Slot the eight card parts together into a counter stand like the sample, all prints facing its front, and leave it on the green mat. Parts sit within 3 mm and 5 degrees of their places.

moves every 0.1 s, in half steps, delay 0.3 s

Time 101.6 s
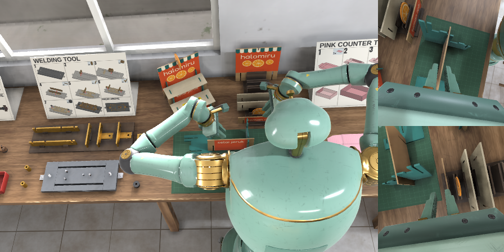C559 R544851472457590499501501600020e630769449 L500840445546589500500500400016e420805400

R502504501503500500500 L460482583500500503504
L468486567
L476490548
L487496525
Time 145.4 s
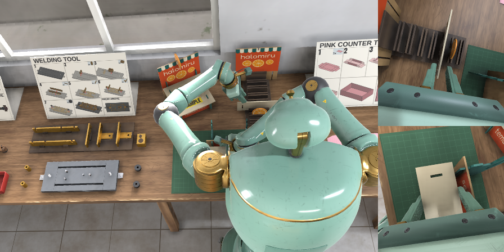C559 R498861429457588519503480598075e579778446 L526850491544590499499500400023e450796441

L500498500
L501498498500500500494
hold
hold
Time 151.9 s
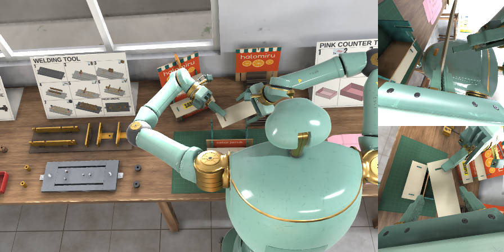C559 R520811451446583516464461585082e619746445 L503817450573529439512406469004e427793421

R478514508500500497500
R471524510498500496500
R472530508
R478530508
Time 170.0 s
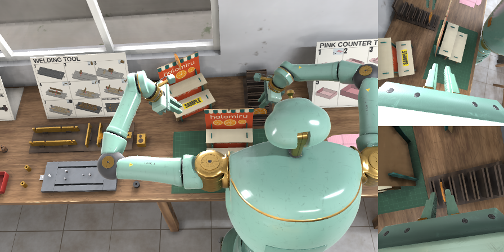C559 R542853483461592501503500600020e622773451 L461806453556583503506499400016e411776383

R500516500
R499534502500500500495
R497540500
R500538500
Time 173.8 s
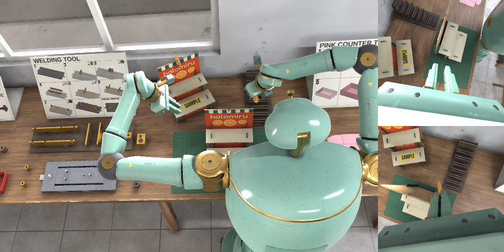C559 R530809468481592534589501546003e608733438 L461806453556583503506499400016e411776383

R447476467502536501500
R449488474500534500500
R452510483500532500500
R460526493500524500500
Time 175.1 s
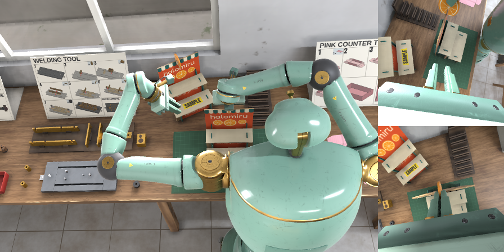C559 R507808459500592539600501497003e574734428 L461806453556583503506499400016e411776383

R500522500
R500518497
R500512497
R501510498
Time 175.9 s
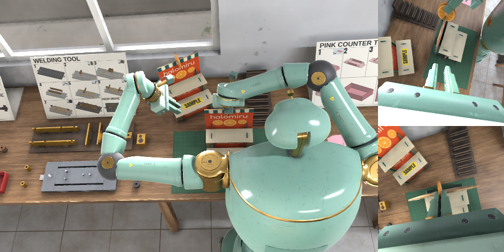C559 R506815460500592539600501497003e573737430 L461806453556583503506499400016e411776383

hold
R500502497
R498506499e499510507
R500508500503500500500e500514510
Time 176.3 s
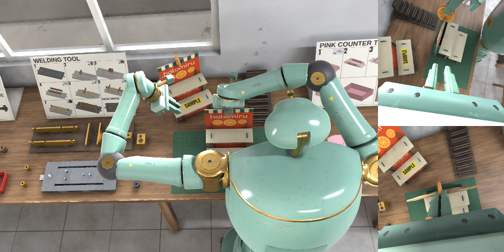C559 R506816460500592539600501497003e573738430 L461806453556583503506499400016e411776383

R500508500e501512508
hold
R500502497500500500514
R501502498500500500513
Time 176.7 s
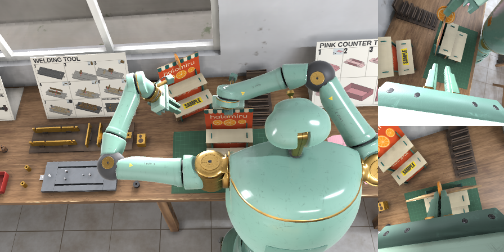C559 R506817460500592540600501497003e573739431 L461806453556583503506499400016e411776383

R500502500
hold
hold
hold
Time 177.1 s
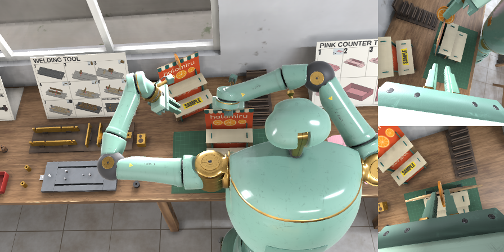C559 R506818460501591540600501497016e572740431 L461806453556583503506499400016e411776383

R501496498
R501480498
R504460498500500500505
R520446498
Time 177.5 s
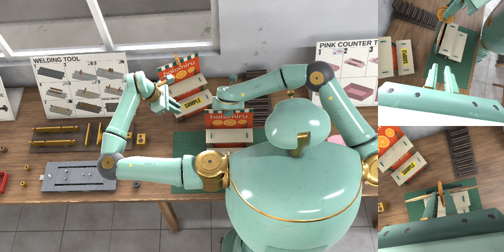C559 R506818460500591540600501497016e573740431 L461806453556583503506499400016e411776383

R541444498500500500516
R569460498
R592478498498500499511
R602486499
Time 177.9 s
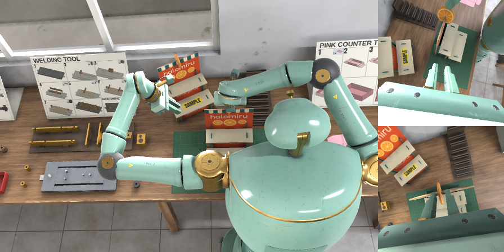C559 R509809460500591541600501497032e575736430 L461806453556583503506499400016e411776383

R599490496498500499506
R582492495
R558494496
R531496500
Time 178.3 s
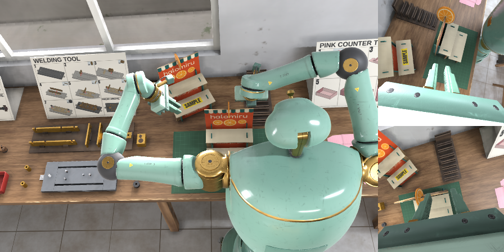C559 R531804459500592540600501497050e598727432 L461806453556583503506499400016e411776383

R510500500
hold
hold
hold
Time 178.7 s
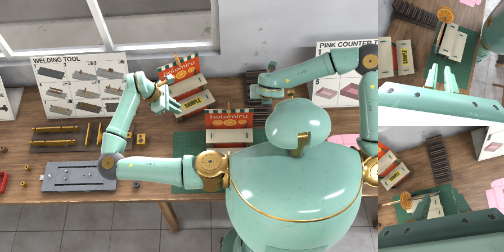C559 R539803459500592540600501497050e605725432 L461806453556583503506499400016e411776383

hold
hold
hold
hold
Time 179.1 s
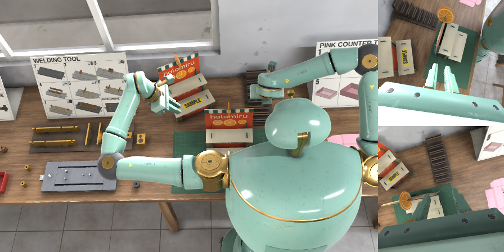C559 R539803459501592540600501497050e605725432 L461806453556583503506499400016e411776383

hold
hold
hold
hold
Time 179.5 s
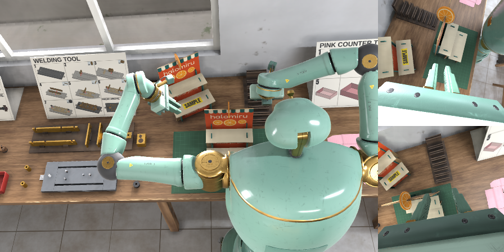C559 R539803459501592540600501497050e605725432 L461806453556583503506499400016e411776383

done
